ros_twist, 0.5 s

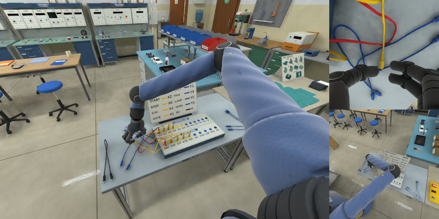R 745 -81 48, 14 16 -98, -34 94 10, 20, tips 0 -22 158, 15 21 160, -15 21 160. Base. Head -23 38. Camera 137 -39 754, 72 -31 -62, -39 -92 0

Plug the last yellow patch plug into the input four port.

twist: {linear: {x: 0.002, y: -0.003, z: -0.074}, angular: {x: -0.01, y: 0.01, z: 0.00}}
gripper: {position: 0.021}
thumb: {thumb_x: 0.000, thumb_y: 0.000, thumb_z: 0.000}
index: {index_x: 0.000, index_y: 0.000, index_z: 0.000}
middle: {middle_x: 0.000, middle_y: 0.000, middle_z: 0.000}
cmd_vel: {linear: {x: 0.000, y: 0.000}, angular: {z: 0.000}}
head: {pan: 0.00, tilt: 0.00}
